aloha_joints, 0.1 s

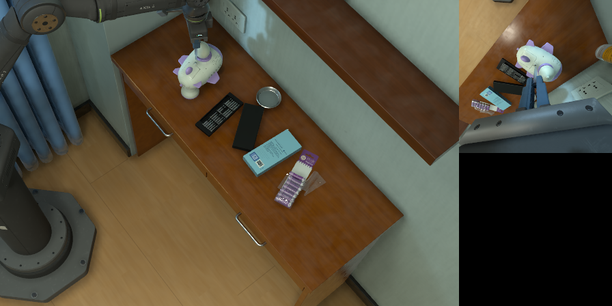R joints 60 51 50 0 79 -168, 369 -600 229, 0 0 -100, 95 31 0, 7. Camera -712 -754 1701, 45 1 -89, 11 -99 4
[1.044, 0.890, 0.873, 0.001, 1.379, -2.929, 0.07]

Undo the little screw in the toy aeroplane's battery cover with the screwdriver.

[1.044, 0.891, 0.874, 0.001, 1.379, -2.942, 0.00]
